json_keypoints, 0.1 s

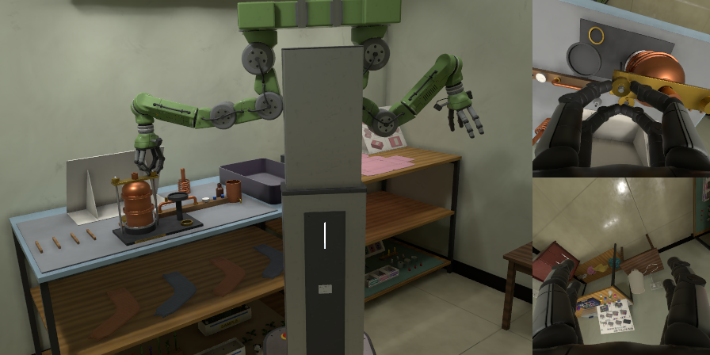R 104 -569 1134, 3 -34 -94, 100 8 0, 126, tips 18 -74 147, 18 74 147, -18 74 147, -18 -74 147. L 122 634 1017, 0 0 -100, -71 71 0, 19, tips 19 17 146, 18 -19 146, -18 -6 142, -18 4 142. Base. Camera -1645 190 1454, 96 0 -26, -1 -100 -4
{"right": {"points": [100.7, -527.9, 1246.4, 31.5, -574.6, 1133.4, 177.1, -562.6, 1133.8], "thumb": [18.4, -73.9, 146.6], "index": [18.4, 73.7, 146.7], "middle": [-18.4, 73.7, 146.7], "ring": [-18.4, -73.7, 146.7]}, "left": {"points": [122.7, 634.1, 1137.2, 108.1, 647.8, 1017.2, 136.1, 619.9, 1017.1], "thumb": [18.8, 17.0, 146.4], "index": [18.4, -18.5, 146.2], "middle": [-18.4, -5.9, 141.9], "ring": [-18.4, 4.2, 141.7]}, "base": [0.0, 0.0, 0.000]}

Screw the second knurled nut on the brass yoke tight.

{"right": {"points": [101.0, -527.7, 1246.5, 31.9, -574.5, 1133.5, 177.5, -562.4, 1133.9], "thumb": [18.4, -73.8, 146.7], "index": [18.4, 73.6, 146.7], "middle": [-18.4, 73.6, 146.7], "ring": [-18.4, -73.6, 146.7]}, "left": {"points": [123.8, 634.5, 1136.8, 114.9, 643.6, 1016.8, 131.5, 625.0, 1016.8], "thumb": [18.5, -8.7, 133.5], "index": [18.4, 17.4, 127.2], "middle": [-18.4, 15.0, 129.9], "ring": [-18.4, -16.3, 129.7]}, "base": [0.1, 0.0, 0.000]}
